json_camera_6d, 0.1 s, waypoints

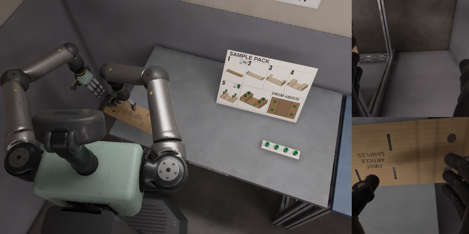R -264 -65 1502, 5 48 88, -89 -38 26, 83, tips 0 -51 145, 23 50 147, 0 50 147, -23 50 147. L -467 -155 1561, 6 48 87, -88 -39 27, 126, tips 0 76 145, 23 -74 147, 0 -74 147, -23 -74 147. Base. Camera 1348, -5 -48 -88
{"right": {"position": [-0.264, -0.065, 1.502], "rotation": [-0.462, 0.789, -0.406, -0.885, -0.383, 0.263], "gripper": 0.083, "thumb": [0.000, -0.051, 0.145], "index": [0.023, 0.050, 0.147], "middle": [0.000, 0.050, 0.147], "ring": [-0.023, 0.050, 0.147]}, "left": {"position": [-0.467, -0.155, 1.561], "rotation": [-0.473, 0.784, -0.401, -0.879, -0.391, 0.273], "gripper": 0.126, "thumb": [0.000, 0.076, 0.145], "index": [0.023, -0.074, 0.147], "middle": [0.000, -0.074, 0.147], "ring": [-0.023, -0.074, 0.147]}, "base": [0.000, 0.000, 0.000]}

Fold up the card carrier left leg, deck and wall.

{"right": {"position": [-0.264, -0.065, 1.501], "rotation": [-0.460, 0.790, -0.405, -0.887, -0.383, 0.259], "gripper": 0.086, "thumb": [0.000, -0.053, 0.145], "index": [0.023, 0.051, 0.146], "middle": [0.000, 0.051, 0.146], "ring": [-0.023, 0.051, 0.146]}, "left": {"position": [-0.467, -0.155, 1.560], "rotation": [-0.484, 0.781, -0.394, -0.873, -0.403, 0.274], "gripper": 0.126, "thumb": [0.000, 0.076, 0.145], "index": [0.023, -0.074, 0.147], "middle": [0.000, -0.074, 0.147], "ring": [-0.023, -0.074, 0.147]}, "base": [0.000, 0.000, 0.000]}
